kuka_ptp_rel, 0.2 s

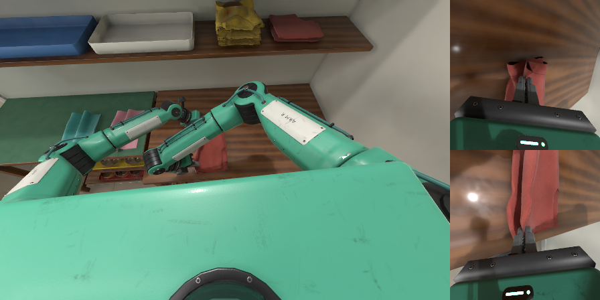R joints 72 -16 -116 86 70 -103 101, 381 102 814, 21 -51 -83, 9 -84 54, 3. L joints 50 33 -74 87 78 -49 33, 605 50 803, 12 -60 -79, -20 -79 57, 3. Torso joints 696. Base. Camera 118 -4 1466, 44 -5 -90, -11 -99 0

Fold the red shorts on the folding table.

R: PTP_REL {A1 -0.77, A2 -1.33, A3 -0.80, A4 -1.86, A5 -0.53, A6 -0.14, A7 -0.07}
R: GRIP(0.3)
L: PTP_REL {A1 -0.98, A2 0.09, A3 1.05, A4 -1.48, A5 3.93, A6 0.38, A7 -4.72}
L: GRIP(0.5)
